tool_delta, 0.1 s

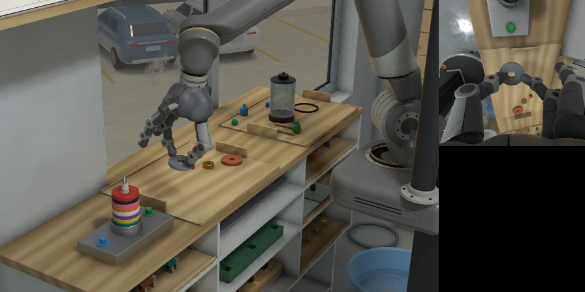R -79 665 1510, -15 99 9, -77 -17 62, 32, tips 0 -26 176, 30 94 176, 0 29 178, -30 108 170. Base. Camera 812, 0 39 92, 100 -1 0

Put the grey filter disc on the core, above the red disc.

R543485478495501502485t500509497i500500500m500484495r500501499
